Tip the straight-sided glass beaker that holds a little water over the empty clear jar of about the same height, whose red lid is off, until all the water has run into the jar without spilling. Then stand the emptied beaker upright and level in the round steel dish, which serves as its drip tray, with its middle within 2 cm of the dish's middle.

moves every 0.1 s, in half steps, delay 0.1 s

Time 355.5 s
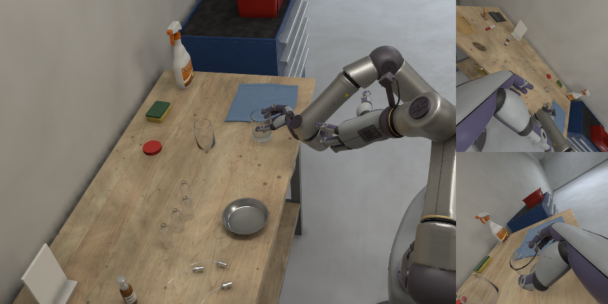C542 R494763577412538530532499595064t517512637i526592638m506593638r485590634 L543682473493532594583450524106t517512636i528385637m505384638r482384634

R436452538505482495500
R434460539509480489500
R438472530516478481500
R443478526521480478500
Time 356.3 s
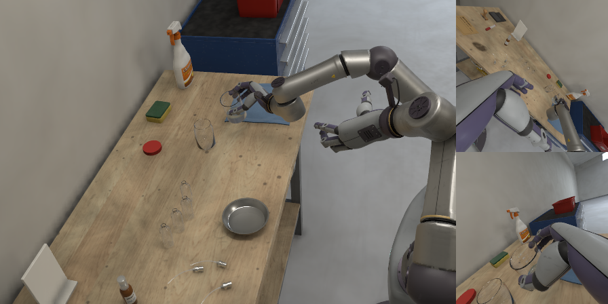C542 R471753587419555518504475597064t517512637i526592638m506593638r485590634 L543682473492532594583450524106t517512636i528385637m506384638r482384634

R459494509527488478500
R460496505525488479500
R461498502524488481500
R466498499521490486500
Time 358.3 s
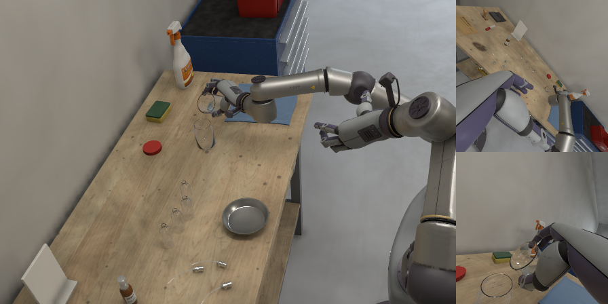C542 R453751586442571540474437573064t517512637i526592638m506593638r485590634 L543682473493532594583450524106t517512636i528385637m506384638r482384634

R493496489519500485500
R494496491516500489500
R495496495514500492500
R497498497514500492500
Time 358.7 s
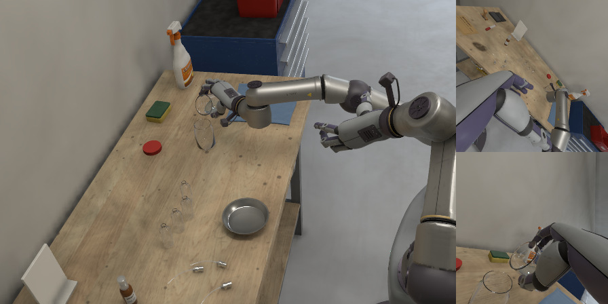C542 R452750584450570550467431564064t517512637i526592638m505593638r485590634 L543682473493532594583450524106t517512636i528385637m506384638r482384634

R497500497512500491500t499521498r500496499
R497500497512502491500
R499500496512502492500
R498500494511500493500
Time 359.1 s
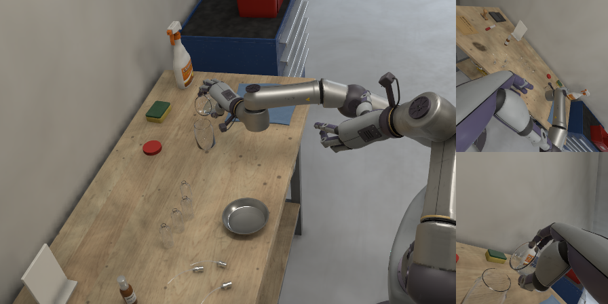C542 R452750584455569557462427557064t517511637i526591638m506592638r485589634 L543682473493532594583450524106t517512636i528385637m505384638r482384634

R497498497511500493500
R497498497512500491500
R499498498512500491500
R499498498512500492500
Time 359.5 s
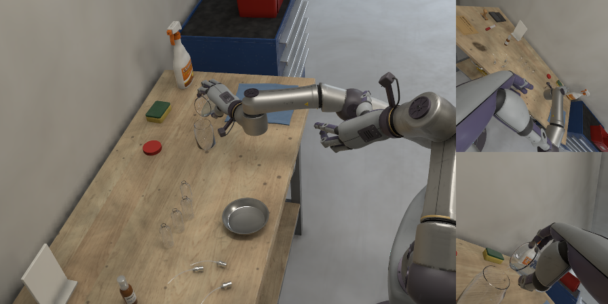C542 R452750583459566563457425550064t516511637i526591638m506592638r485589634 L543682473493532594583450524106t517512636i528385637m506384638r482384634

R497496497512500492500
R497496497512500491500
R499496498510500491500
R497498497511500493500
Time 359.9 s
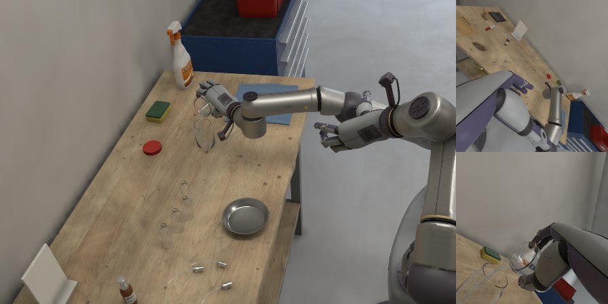C542 R451749583463563569452424544064t516511637i526591638m506592638r485589634 L543682473493532594583450524106t517512636i528385637m505384638r482384634

R496498495512500492500
R496498495512500492500
R496496495512500492500
R496498495512500491500
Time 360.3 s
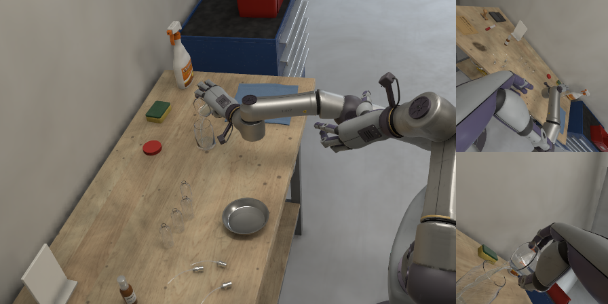C542 R451748582467558575448423536064t516511637i526591638m505592638r485589634 L543682473493532594583450524106t517512636i528385637m505384638r482384634

R496498495512500491500
R496498493514500490500
R494498491518500489500
R493498489517500487500
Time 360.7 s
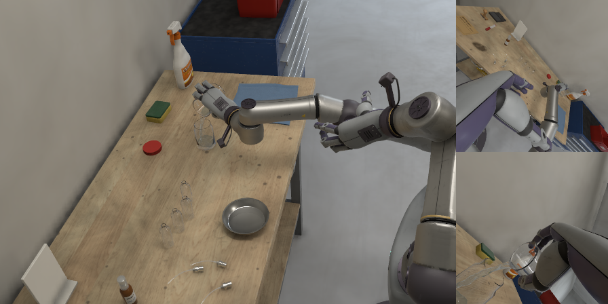C542 R450747581470553580442424529064t516511637i526591638m506592638r485589634 L543682473493532594583450524106t517512636i528385637m505384638r482384634

R493498489515500488500t501522498i500489500m500495499
R494498491514500492500
R495500495509500495500
R497500497503500497500
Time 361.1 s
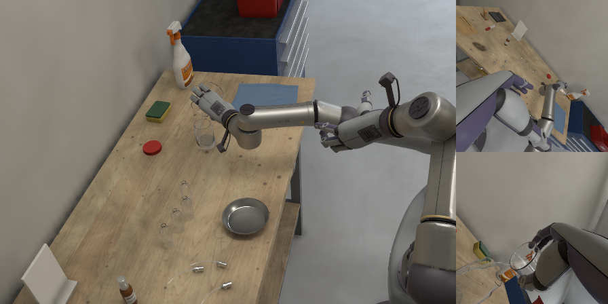C542 R449747579474546585437426521064t517512637i526592638m506593638r485589634 L543682473493532594583450524106t517512636i528385637m505384638r482384634

hold
hold
hold
hold
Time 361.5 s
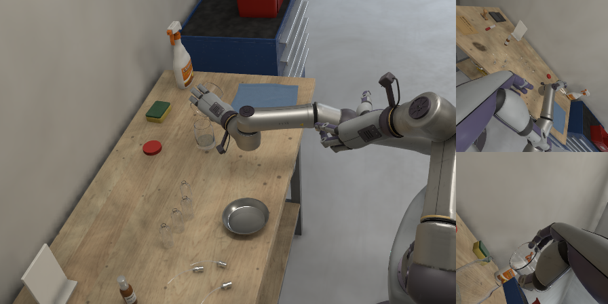C542 R449747579475545585436426520064t517512637i526592638m505593638r485589634 L543682473493532594583450524106t517512636i528385637m506384638r482384634

hold
hold
hold
hold
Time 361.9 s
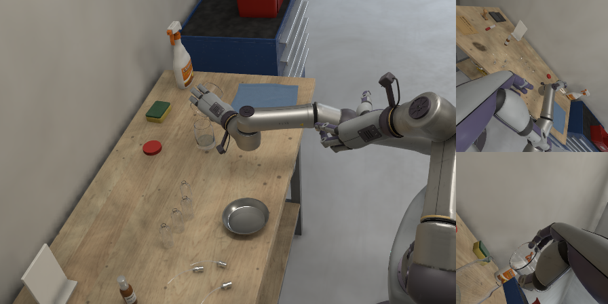C542 R449747579475546585436426520064t517512637i526592638m506593638r485589634 L543682473493532594583450524106t517512636i528385637m506384638r482384634

hold
R502498499497500503500
R502496501491500506500
R504494501483500513500
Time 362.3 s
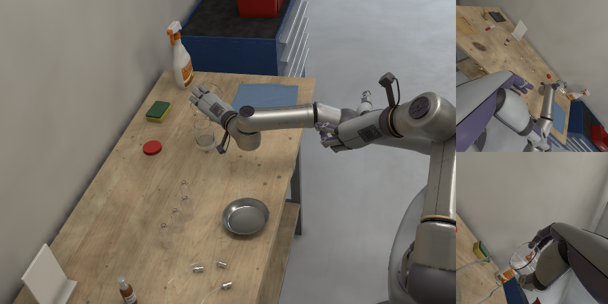C542 R449747579473548584438425523064t517512637i526592638m506593638r485589634 L543682473493532594583450524106t517512636i528385637m505384638r482384634

R508492500476500517500
R511492495470500521500
R513492488468500521500
R513492480470500521500
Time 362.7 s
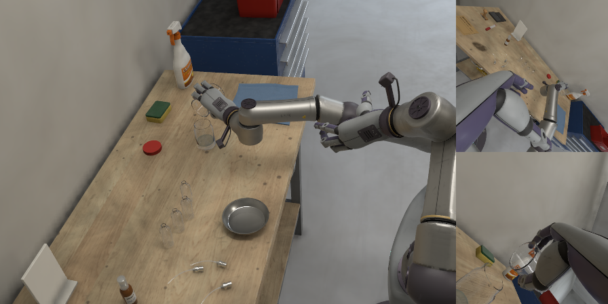C542 R450746578467558574448423537064t517512637i526592638m506593638r485589634 L543682473493532594583450524106t517512636i528385637m506384638r482384634

R513492474470498521500
R516494467468498521500
R519492462469500523500
R519496455468500521500
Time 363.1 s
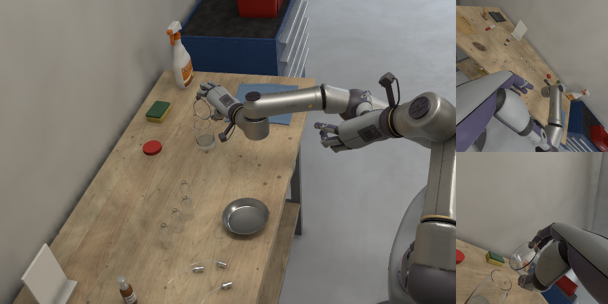C542 R454745570454568557462427556064t517512637i526592638m506593638r485589634 L543682473493532594583450524106t517512636i528385637m506384638r482384634

R520496451470498521500
R522496444470498521500
R522496438468498521500
R523496434468496519500
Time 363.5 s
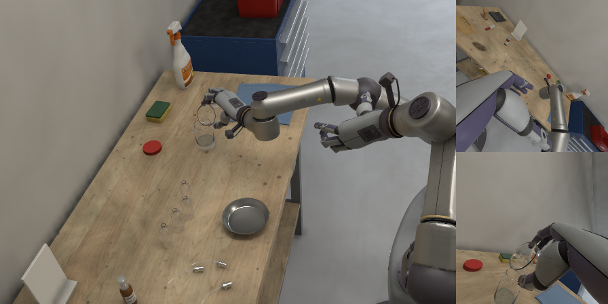C542 R458744559444571542471435570064t517512637i526592638m506593638r485589634 L543682473493532594583450524106t517512636i528385637m506384638r482384634

R525498431468496519500t499522497i500488499r500497500
R525500425468496521500
R524502423470496519500
R527502418468496519500
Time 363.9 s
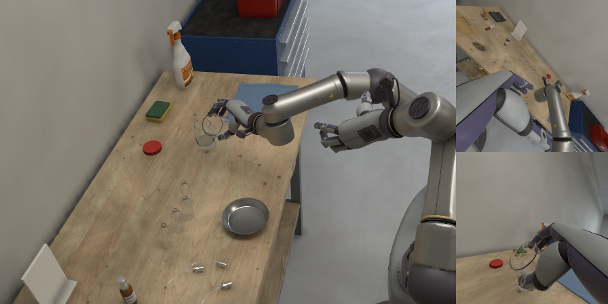C542 R463744540430568521478452585064t516512637i526591638m506593638r485590634 L543682473493532594583450524106t517512636i528385637m506384638r482384634

R527504416468494519500
R526506412470494519500
R525508410469494517500t502521497i500488499r500497500
R527510408467494517500
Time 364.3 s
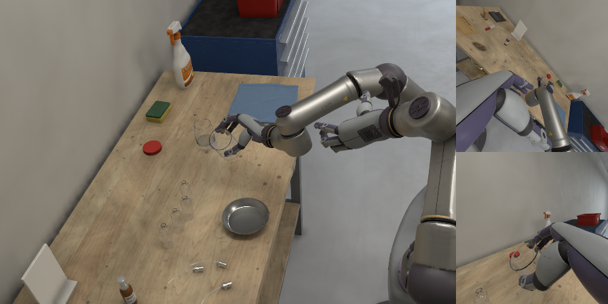C542 R468745523421561505481468593064t515512637i526591638m505593638r485590634 L543682473493532594583450524106t517512636i528385637m506384638r482384634

R529514407467494517500
R527518408467492517500
R525522408467492517500
R523530411471492514500
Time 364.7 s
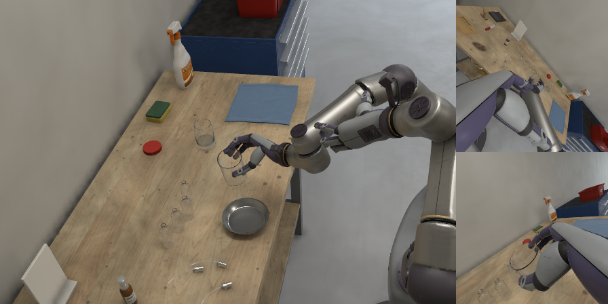C542 R474747502414549486478489597064t516512637i526591638m506593638r485590634 L543682473493532594583450524106t517512636i528385637m506384638r482384634

R522538419478494510500
R515546442487496506500
R508546467
R503536487
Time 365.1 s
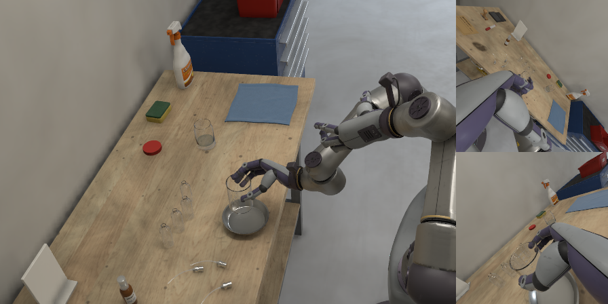C542 R478757486411540477475501597064t516512637i526591638m506593638r485590634 L543682473493532594583450524106t517512636i528385637m505384638r482384634

R501522496500498500500
R500512500
hold
hold
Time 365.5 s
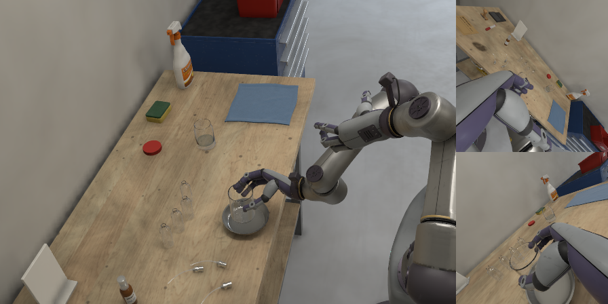C542 R479760485412540476474501597064t516512637i526591638m505593638r485590634 L543682473493532594583450524106t517512636i528385637m505384638r482384634

hold
R502502499
R502506499499500498500
R502508499
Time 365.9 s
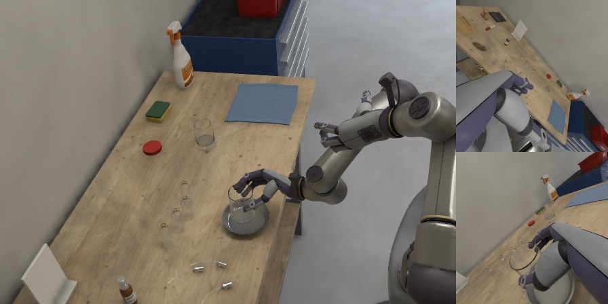C542 R479761485412541476474501597064t516512637i526591638m505593638r485590634 L543682473493532594583450524106t517512636i528385637m505384638r482384634

R502508501499502496500
R502510501498502494500t503521498i500488499m500494499r499497500
R502510501498500494500
R504510501
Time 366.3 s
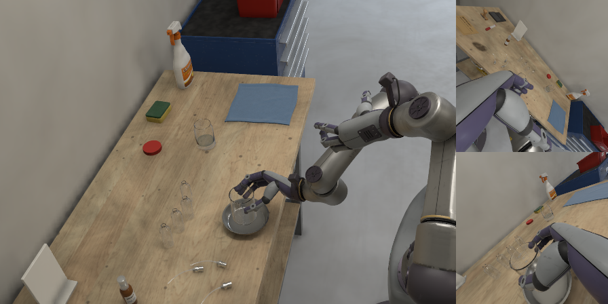C542 R479763485413543477475503597064t517512637i526591638m505593638r485590634 L543682473493532594583450524106t517512636i528385637m505384638r482384634

R505510503499500496500
R502510501499500496500
R501510502
R500512500
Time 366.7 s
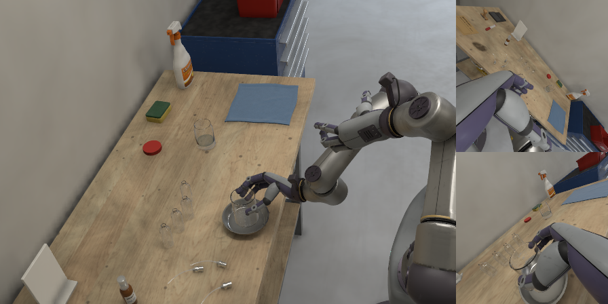C542 R480765485414545476475504597064t517512637i526591638m506592638r485589634 L543682473493532594583450524106t517512636i528385637m505384638r482384634

R500510500
R500510500
R500512500t501522497i500488499r499497499
R500498500t500522497i500489499r499497499
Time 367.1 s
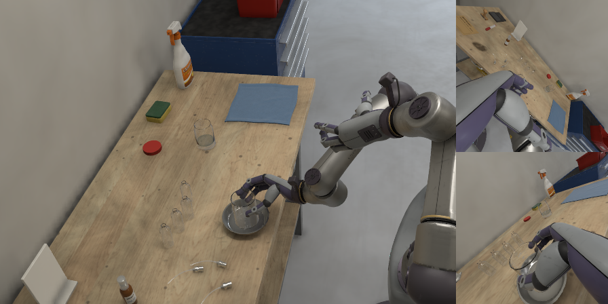C542 R480767486414545476475504597064t518511637i526591638m506592638r485589634 L543682473493532594583450524106t517512636i528385637m505384638r482384634

Ri500489499r499497500
Ri500488499r499498500
Ri500488499r499498500
R500500500i500488499r499497500
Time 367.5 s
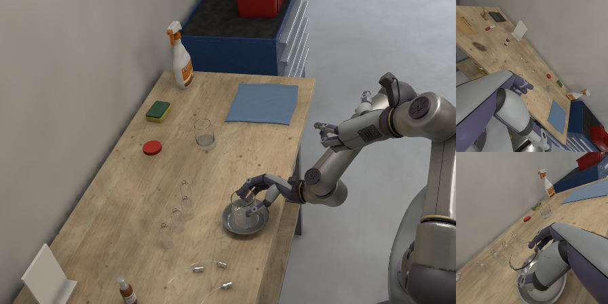C542 R480767486414545476475504597064t517512637i526591638m506592638r485589634 L543682473493532594583450524106t517512636i528385637m505384638r482384634

Ri500488499r499497500
Rt500514499i500492500m500497499r499498500
Rt500503500i500498500m500499500r500499500
Rt500499500i500501500m500501500r500501500
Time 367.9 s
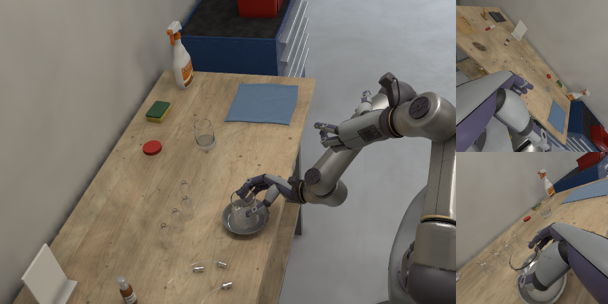C542 R480767486414545476475504597065t517511637i526592638m506593637r485589634 L543682473493532594583450524106t517512636i528385637m506384638r482384634

Rt500499500i500501500m500501500r500502500
Rt500499500i500502500m500502500r500503500
Rt500498500i500503500m500503500r500503500
Rt500493500i501507500m500507500r499509500
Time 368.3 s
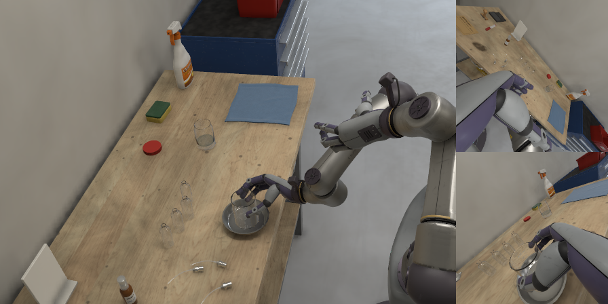C542 R480767486414545476475504597069t517509637i526594638m505595638r485592634 L543682473493532594583450524106t517512636i528385637m505384638r482384634

Rt500488500i501511500m500512500r499513500
Rt500489500i501510500r499513500
hold
hold
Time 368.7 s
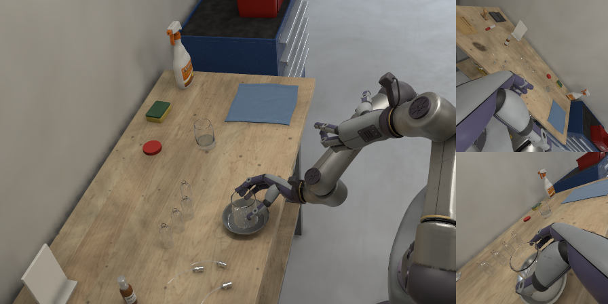C542 R480767486414545476475504597092t517497637i527605638m506606638r483605634 L543682473493532594583450524106t517512636i528385637m506384638r482384634

hold
R502498501
R511492503
R526484505
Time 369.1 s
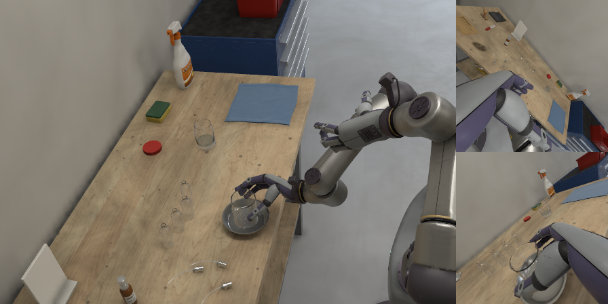C542 R481766486414545476475504597094t517496637i528606638m505607638r483607634 L543682473493532594583450524106t517512636i528385637m506384638r482384634

R546468510
R560452515
R569434518
R569426518
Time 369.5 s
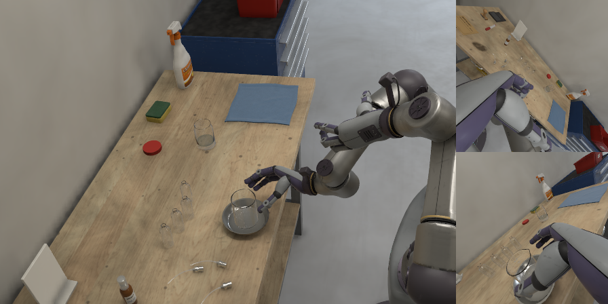C542 R494756489414545476475504597094t517496637i528606638m506607638r483607634 L543682473493532594583450524106t517512636i528385637m506384638r482384634

R558426515
R544434511
R527454509
R514472505
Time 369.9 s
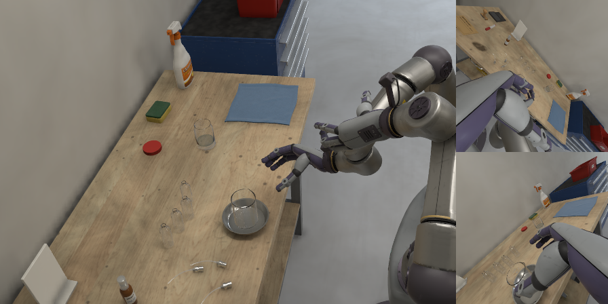C542 R504742492414545476475504597094t517496637i528606638m505607638r483607634 L543682473493532594583450524106t517512636i528385637m506384638r482384634

R504488501
hold
hold
hold
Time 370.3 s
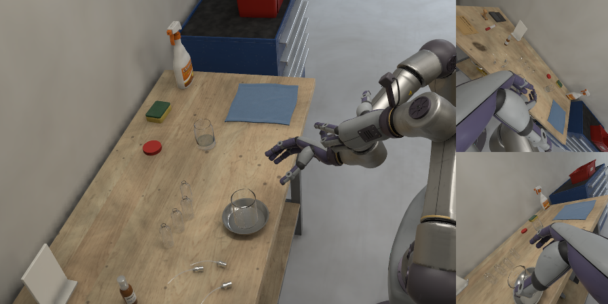C542 R504740492414545476475504597094t517496637i528606638m506607638r483607634 L543682473493532594583450524106t517512636i528385637m506384638r482384634

R500500500
hold
hold
hold
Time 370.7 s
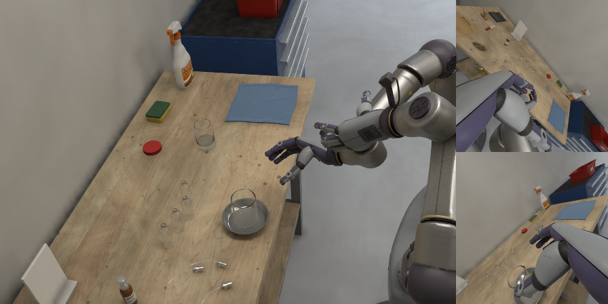C542 R504740492414545476475504597094t517496637i528606638m505607638r483607634 L543682473493532594583450524106t517512636i528385637m505384638r482384634

hold
hold
hold
hold
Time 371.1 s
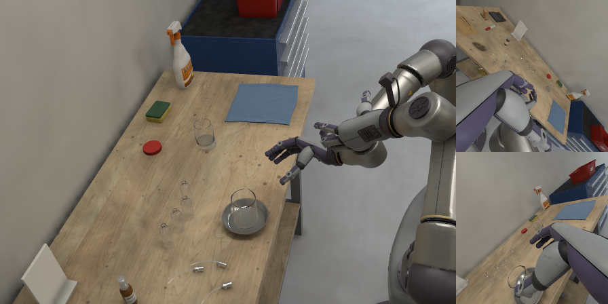C542 R504740492414545476475504597094t517496637i528606638m505607638r483607634 L543682473493532594583450524106t517512636i528385637m506384638r482384634

hold
hold
hold
hold
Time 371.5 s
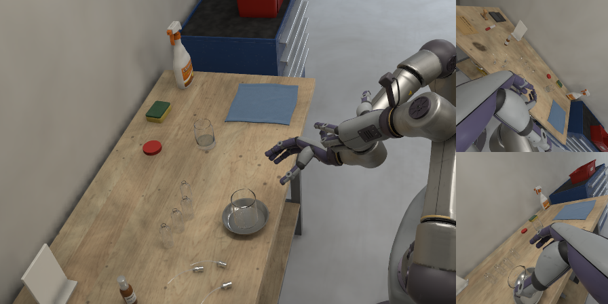C542 R504740492414545476475504597094t517496637i528606638m505607638r483607634 L543682473493532594583450524106t517512636i528385637m506384638r482384634

done
